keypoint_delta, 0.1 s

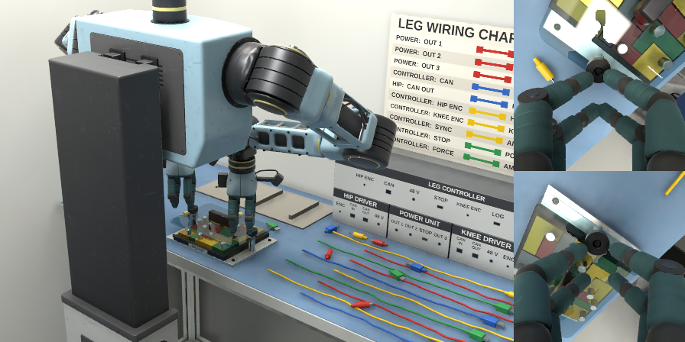R -26 713 1482, 1 100 0, -7 0 -100, 21, tips 18 -19 131, 19 18 131, -19 17 131, -19 -17 131. L -172 714 1603, 2 100 1, -5 1 -100, 8, tips 22 11 129, 19 -13 130, -19 -5 128, -19 5 128. Base. Camera 787, 0 37 93, 100 -1 0

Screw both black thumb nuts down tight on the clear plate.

R502494501500500508498499491t501496500i500505500m500504501r500496501 L505510501498500506498501489t497486494i500524489m500517490r500483490 B500500500
